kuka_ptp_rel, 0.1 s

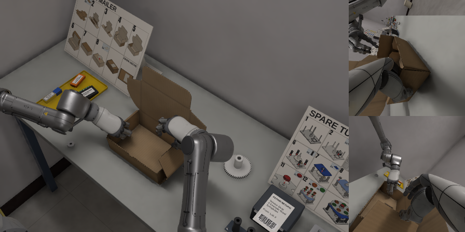R joints 37 32 -13 103 90 -76 -43, 639 -103 166, 12 44 -89, 6 89 45, 38, tips 14 24 134, 26 78 136, 6 78 136, -11 43 71. L joints 41 50 -64 115 34 -39 -17, 631 105 36, 58 2 -81, -6 100 -2, 4, tips 16 -37 134, 25 -56 135, 7 -58 135, -11 -47 60. Torso joints 762. Base. Camera 61 -630 1202, 49 42 -76, 65 -76 0

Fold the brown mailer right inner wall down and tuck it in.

R: PTP_REL {A1 -1.19, A2 1.11, A3 2.15, A4 -1.10, A5 2.61, A6 -0.73, A7 -2.35}
R: GRIP(21.9)
R: SET_thumb({thumb_x 0.0, thumb_y 2.4, thumb_z 0.0})
R: SET_index({index_x 0.0, index_y -1.0, index_z 0.0})
R: SET_middle({middle_x 0.0, middle_y -1.0, middle_z 0.0})
L: GRIP(0.0)
L: SET_thumb({thumb_x -0.9, thumb_y -0.3, thumb_z -0.1})
